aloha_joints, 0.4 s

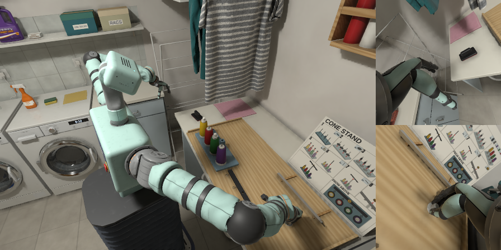R joints 66 90 -98 95 57 -26 74, 476 -494 31, 0 0 -100, 98 -22 0, 9, tips 12 28 104, 20 48 106, 5 50 105. L joints 28 126 -37 128 88 -47 79, 382 442 227, 0 0 -100, -94 -34 0, 81, tips 13 10 103, 18 -89 104, 3 -90 105. Torso joints 299. Base. Camera -52 -673 861, 38 70 -60, 86 -51 -6
[0.493, 2.202, -0.650, 2.239, 1.539, -0.824, 1.373, 1.00, 0.013, 0.010, 0.103, 0.018, -0.089, 0.104, 0.003, -0.090, 0.105, 1.146, 1.566, -1.712, 1.653, 0.995, -0.462, 1.297, 0.11, 0.012, 0.028, 0.104, 0.020, 0.048, 0.106, 0.005, 0.050, 0.105, 0.299, 0.000, 0.000, 0.000]

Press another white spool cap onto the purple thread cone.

[0.493, 2.202, -0.650, 2.239, 1.539, -0.823, 1.373, 1.00, 0.013, 0.010, 0.103, 0.018, -0.089, 0.104, 0.003, -0.089, 0.105, 1.204, 1.613, -1.652, 1.856, 1.004, -0.679, 1.445, 0.00, 0.014, 0.034, 0.102, 0.019, 0.044, 0.104, 0.005, 0.048, 0.104, 0.299, 0.000, 0.000, 0.000]
